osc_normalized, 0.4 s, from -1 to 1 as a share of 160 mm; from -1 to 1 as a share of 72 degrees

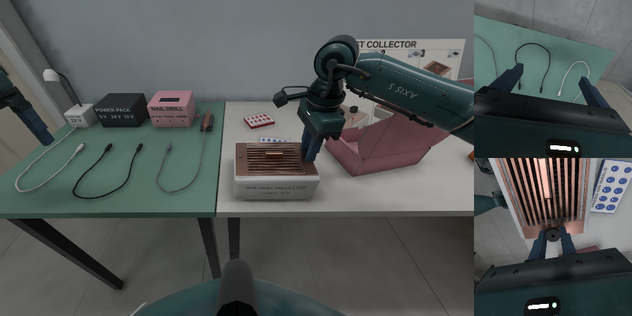R 468 -173 96, 0 -2 -100, 99 11 0, 26. L 415 433 175, 0 0 -100, 0 100 0, 110. Base. Head 0 42. Camera 113 0 396, 74 0 -67, 0 -100 0

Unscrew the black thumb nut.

[0.000, 0.000, 0.000, 0.001, 0.000, 0.231, 0.59, 0.000, 0.000, 0.000, 0.000, 0.000, 0.000, -1.00, 0.000, 0.000, 0.000, 0.000, 0.000]
